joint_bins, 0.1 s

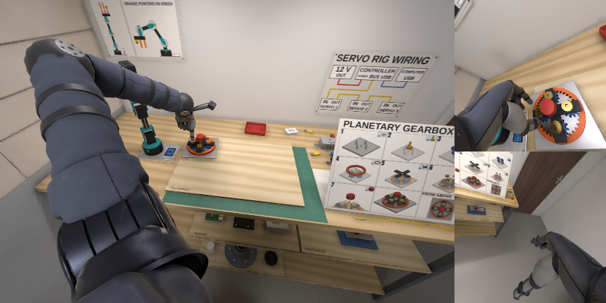R joints 38 123 -29 123 107 -52 18, 388 -434 268, 0 0 -100, 100 0 0, 96, tips 15 -12 123, 21 106 124, 4 106 125, -13 107 122, -28 104 102. L joints 2 114 -37 95 69 -42 86, 391 690 86, 1 0 -100, -41 -91 0, 19, tips 15 -23 124, 15 -70 126, 7 -43 74, -10 -40 66, -22 -39 60. Torso joints 585. Base. Head 52 40. Camera 102 67 546, 47 60 -64, 79 -62 0

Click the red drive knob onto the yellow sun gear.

129 128 127 128 128 128 127 255 128 128 128 128 128 128 128 128 128 128 128 128 128 128 128 127 125 127 128 123 128 132 51 128 128 128 128 128 128 128 128 128 128 128 128 128 128 128 128 128 128 128 128 128
